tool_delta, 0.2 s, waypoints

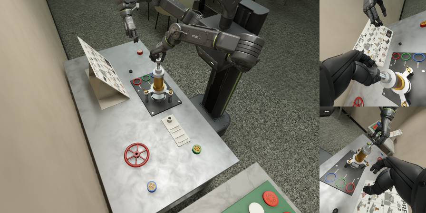R -147 594 937, 0 100 0, 39 0 -92, 45, tips 13 10 104, 20 68 106, 5 68 105, -8 34 55, -17 33 50. L -9 610 763, 0 100 -1, 98 -1 -20, 21, tips 14 -21 105, 20 -53 105, 5 -55 106, -9 -36 47, -18 -35 43. Base. Camera 916, 0 80 60, 100 0 0

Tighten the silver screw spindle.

R499500500500500500501t500500500i500500500l500500500 L499500500500500500485t495474490i498511496m500512495r500500500l501501501 B500500500
